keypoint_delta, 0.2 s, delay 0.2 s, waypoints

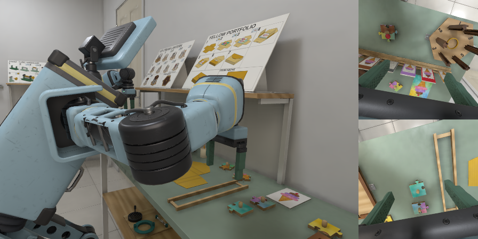R 127 218 572, 0 100 0, -53 0 85, 102. L -294 143 1281, 3 100 2, -53 0 85, 110. Base. Camera 355, 0 15 99, 100 -3 0

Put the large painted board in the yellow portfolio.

R500500500500500499500500499 L517555548549491530550491530 B501500500
